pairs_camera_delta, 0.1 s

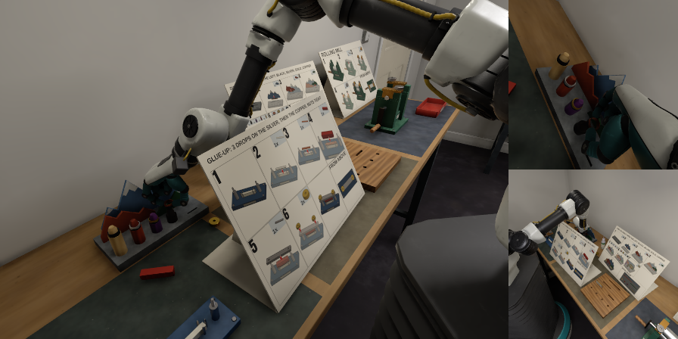R -201 86 652, 1 84 54, -99 -5 11, 10, tips 17 27 106, 18 60 108, 7 44 64, -10 42 58, -22 41 52. Base. Camera 1345, -4 -85 -52

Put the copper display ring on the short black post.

position x=+0 y=+3 z=+2 rotation rx=-0.1 ry=+0.0 rz=-0.1 grip=-10 thumb thumb_x=+0 thumb_y=+2 thumb_z=-1 index index_x=+1 index_y=-6 index_z=-3 middle middle_x=+0 middle_y=+0 middle_z=+0 ring ring_x=+0 ring_y=+0 ring_z=+0 little little_x=+0 little_y=+0 little_z=+0 | base forward=+0 left=+0 turn_left=+0.0
